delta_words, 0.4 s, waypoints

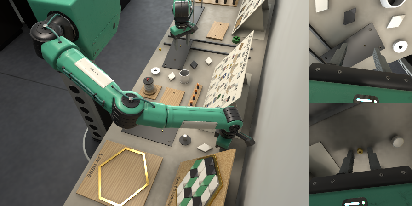R 202 961 531, 0 100 0, -52 0 -85, 32. L 66 844 1093, 0 100 0, -88 0 -47, 61. Base. Camera 975, -7 77 64, 100 10 0

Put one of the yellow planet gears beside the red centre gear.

R right 0 close 32 L right 0 tipaway 0
